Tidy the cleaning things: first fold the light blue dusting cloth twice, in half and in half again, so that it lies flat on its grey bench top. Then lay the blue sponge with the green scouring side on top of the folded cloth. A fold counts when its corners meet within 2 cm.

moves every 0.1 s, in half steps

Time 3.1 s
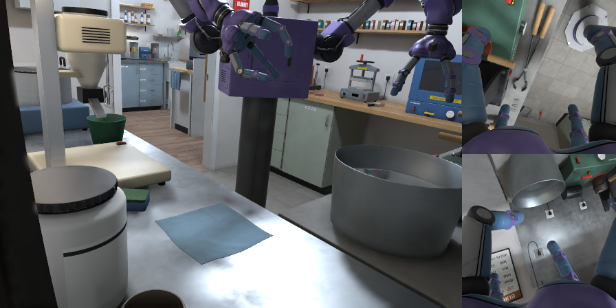C518 R530511488573554457564425515063t500453679i646500657m500535679r354500657 L662528546500600500404500473195t500610679i610500679m500390679r390500679

R463548476486530509500t500512500m500488500
R454554468490532509500t500513500m500493499
R452548465494530502500t500513500m500495499
R454540463496530496500t500513500
R458530462495528490500t500503498i499500501m500492497r501500501
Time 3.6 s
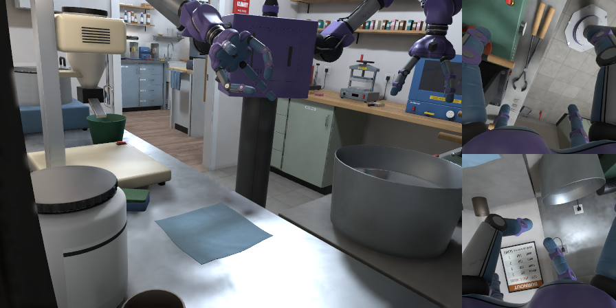C518 R518523478558550436567426503033t500472679i646500657m500525679r354500657 L662528546500600500404500473195t500610679i610500679m500390679r390500679

R468518466497524486500t500499500i501500500m500499500r499500500
R470514470499524484500t500505498i499500501m500494497r501500501
R475510475499522486500t500515494i495500505m500485492r505500505
R483506483499518486500t500523489i493500506m500474484r507500506
R485504485499514486500t500498502i501500499m500507503r499500499
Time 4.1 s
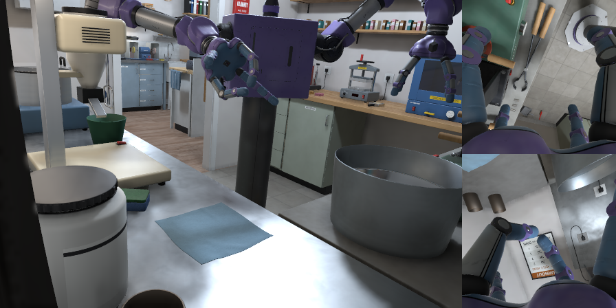C518 R512526471552542426555417493000t500488671i641500662m500505668r359500662 L662529546500600500404500473195t500610679i610500679m500390679r390500679

R483504483501514484500m500516508
R481506479501520482500m500519510
R477508475503524478500
R479508477503522478500i501500499r499500499
R485508481503518482500
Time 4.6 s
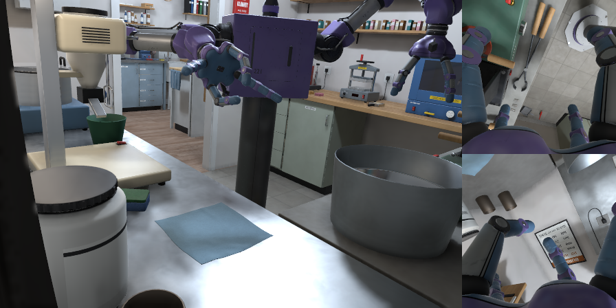C518 R507527465546534418537409483029t500476679i646500658m500524679r354500658 L662528546500600500404500473195t500610679i610500679m500390679r390500679

R487508483505516486500
R487510481505516488500
R487516481507518486500
R487520479509518485500
R487520479509518487500
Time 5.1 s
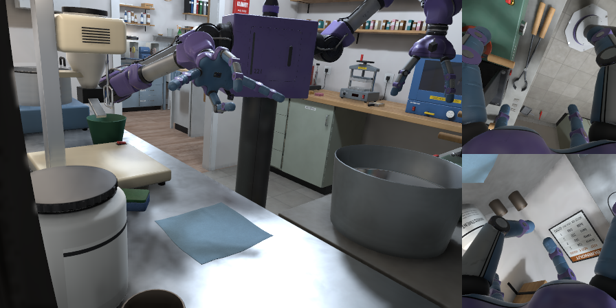C518 R503531459538535414522407472029t500475679i646500657m500525679r354500657 L662528546500600500404500473195t500610679i610500679m500390679r390500679

R489526477511516489500
R493532474513516489500
R495536474515516489500
R498542470518514493500
R500550468522512499500
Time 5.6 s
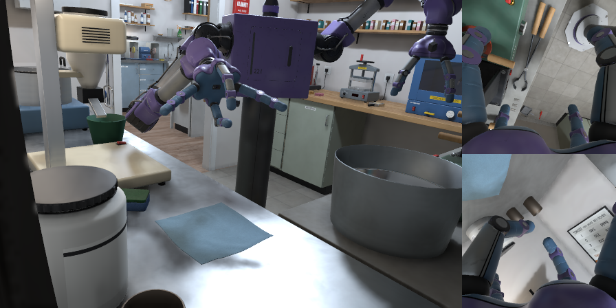C518 R501541452530544415510410457029t500475679i646500657m500525679r354500657 L662528546500600500404500473195t500610679i610500679m500390679r390500679

R504556466524510501500
R510564461528506504500
R512572455533504510500
R511572453533498516500
R508566456531494520500
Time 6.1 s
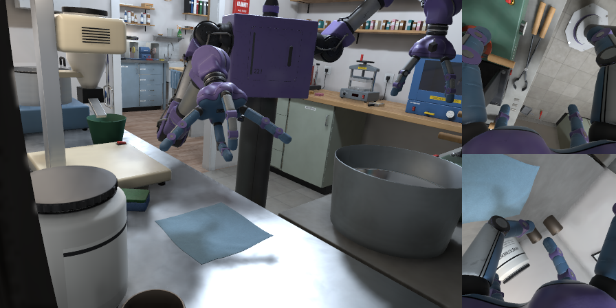C518 R504560441523568430516427434030t500475679i646500657m500525679r354500657 L662528546500600500404500473195t500610679i610500679m500390679r390500679

R502560458531492522500
R500556458529490522500
R494550460527488523500
R488544461527486523500
R480538461527486523500
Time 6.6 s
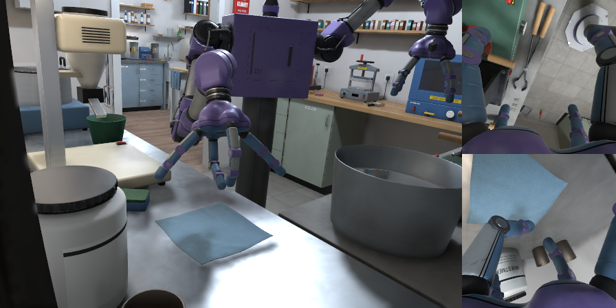C518 R502574431514587453538452421030t500475679i646500657m500525679r354500657 L662528546500600500404500473195t500610679i610500679m500390679r390500679

R474536461529484522500
R466534464529484520500
R462530464527484519500
R454528467529486518500
R450526469531486514500
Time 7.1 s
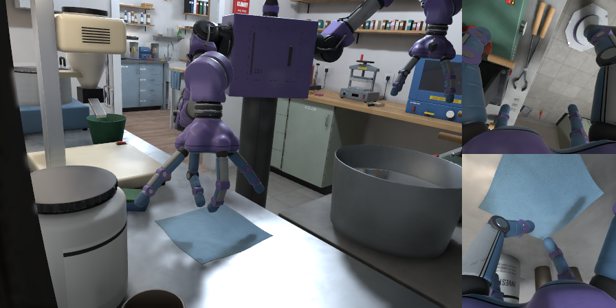C518 R491584422503598481556483419030t500475679i646500657m500525679r354500657 L662528546500600500404500473195t500610679i610500679m500390679r390500679

R444524473531486510500
R441522481530488506500
R459514490522492505500
R482504495
hold
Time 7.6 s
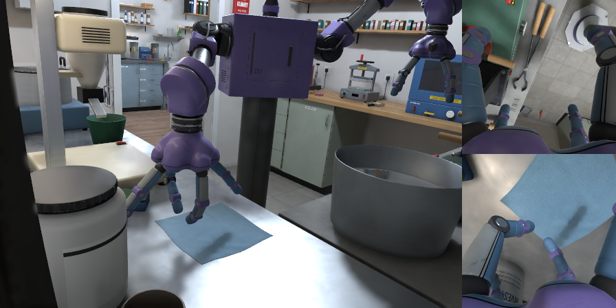C518 R481587420500600501563501422030t500475679i646500657m500525679r354500657 L662528546500600500404500473195t500610679i610500679m500390679r390500679

R500500500
hold
hold
R500528492
R499554486
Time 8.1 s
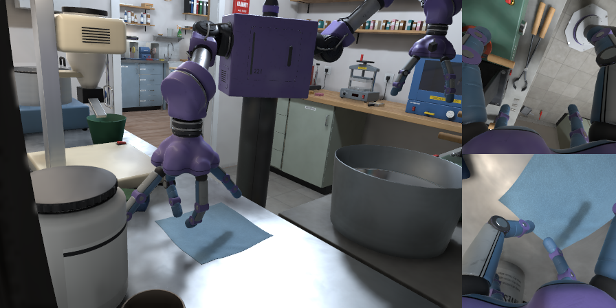C518 R481591419500600500563501422030t500475679i646500657m500525679r354500657 L662528546500600500404500473195t500610679i610500679m500390679r390500679

R499556488500500498500
R500540496
R498522500498500500500
hold
hold
